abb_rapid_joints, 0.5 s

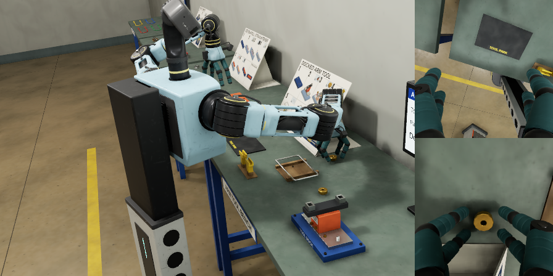R joints 72 19 -81 62 -106 85 60, 571 -113 24, 0 0 -100, -95 30 0, 39, tips 19 -28 131, 19 27 131, -19 28 131, -19 -27 131. L joints 102 77 -76 117 -75 112 -47, 381 329 280, 0 0 -100, 0 -100 0, 112, tips 19 66 131, 19 -66 131, -19 -66 131, -19 66 131. Torso joints 729. Base. Camera -547 -1203 807, 44 80 -40, 84 -53 -12
T_ROB_R: MoveAbsJ [72.3,18.7,-80.8,61.7,-106.4,84.9,59.7], vmax, fine, tool0;
T_ROB_R: g_MoveTo 38.6;
T_ROB_R: Set_thumb [18.6,-27.6,131.2];
T_ROB_R: Set_index [18.6,27.3,130.9];
T_ROB_R: Set_middle [-18.6,27.6,130.9];
T_ROB_R: Set_ring [-18.6,-27.4,131.0];
T_ROB_L: MoveAbsJ [102.1,77.3,-75.7,117.0,-75.1,111.8,-47.1], vmax, fine, tool0;
T_ROB_L: g_MoveTo 111.7;
T_ROB_L: Set_thumb [18.6,66.1,131.0];
T_ROB_L: Set_index [18.6,-66.1,131.0];
T_ROB_L: Set_middle [-18.6,-66.1,131.0];
T_ROB_L: Set_ring [-18.6,66.1,131.0];
Set_torso [729.2];
Set_base [0.0,0.0,0.0];

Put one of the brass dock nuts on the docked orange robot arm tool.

T_ROB_R: MoveAbsJ [71.6,18.3,-81.0,60.8,-106.7,83.9,59.7], vmax, fine, tool0;
T_ROB_R: g_MoveTo 33.6;
T_ROB_R: Set_thumb [18.6,-22.6,131.2];
T_ROB_R: Set_index [18.6,22.3,130.9];
T_ROB_R: Set_middle [-18.6,22.6,130.9];
T_ROB_R: Set_ring [-18.6,-22.4,131.0];
Set_base [-0.1,0.0,0.0];
